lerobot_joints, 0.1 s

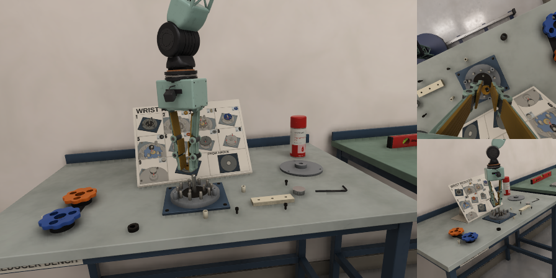R joints 43 36 110 0 32 80, 563 -491 122, 2 -1 -100, 84 -55 2, 26. Torso joints 153. Base. Camera 548 222 367, -7 -97 -25, -99 9 -6
{"j1.pos": 42.7, "j2.pos": 36.4, "j3.pos": 110.3, "j4.pos": 0.3, "j5.pos": 32.1, "j6.pos": 80.2, "grip.pos": 15, "t1.pos": 153.4, "forward.pos": 0.0, "left.pos": 0.0, "turn_left.pos": 0.0}

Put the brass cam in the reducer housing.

{"j1.pos": 42.9, "j2.pos": 36.3, "j3.pos": 111.4, "j4.pos": 0.2, "j5.pos": 32.3, "j6.pos": 77.4, "grip.pos": 0, "t1.pos": 153.3, "forward.pos": -0.2, "left.pos": 0.0, "turn_left.pos": 0.0}
